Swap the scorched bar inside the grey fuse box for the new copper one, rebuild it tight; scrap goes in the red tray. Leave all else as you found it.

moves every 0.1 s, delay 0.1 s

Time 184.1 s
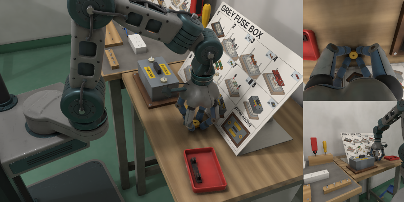C541 R531654404500600500554500584026t500478657i522500657m500523657r478500657e467558398

Rm500496500r504500500
Rt500502499i497500499m500497499r504500499
Rt500505497i491500495m500492496r509500495
Rt500508495i486500492m500487493r515500492
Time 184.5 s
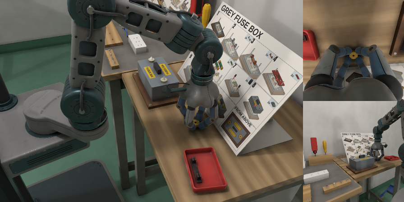C541 R531654404500600500554500584021t500480658i520500658m500521657r480500658e467558398

Rt500509495i486500492m500487493
Rt500508496i487500493
hold
hold
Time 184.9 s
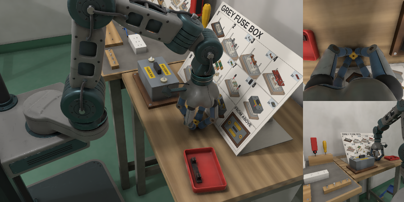C541 R531654404500600500554500584019t500481656i519500656m500519656r481500657e467558398

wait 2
R500492500
R499482500500499500500
R498471501500496500500
R496466504500491500500
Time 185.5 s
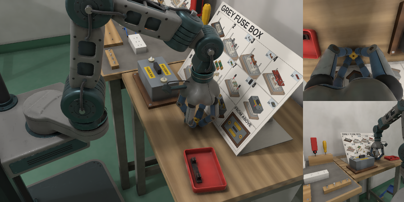C541 R531649404500600500553500585019t500481656i519500656m500519656r481500657e463557398

R490466513500475500500
R484469522500460500500e482498496
R481475526499451500500e483499495
R480481527500447501500
